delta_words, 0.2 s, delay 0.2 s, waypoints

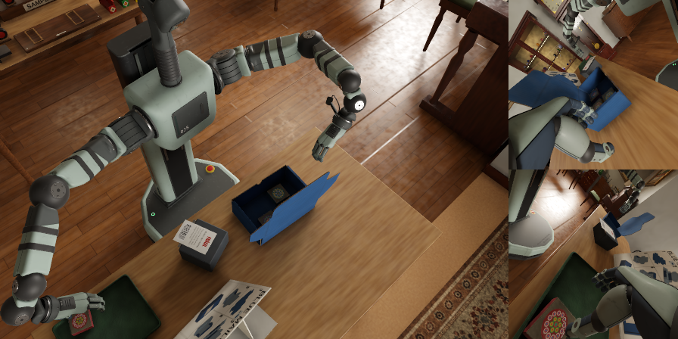R -457 1155 277, 2 100 -5, 90 0 43, 73, tips 13 -3 105, 18 82 105, 3 82 105, -11 83 102. L 239 1098 780, -6 100 -6, 68 9 73, 44, tips 13 -10 104, 18 -68 105, 4 -67 105, -11 -68 102. Base. Camera 2017, 1 84 54, 100 -1 0

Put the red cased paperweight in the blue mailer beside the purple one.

R left 17 down 18 near 15 ccw 2 open 1t500499500i500501500m500500500r500500500 L away 1 close 1t500500500i500500500m500500500r500499500 B500500500
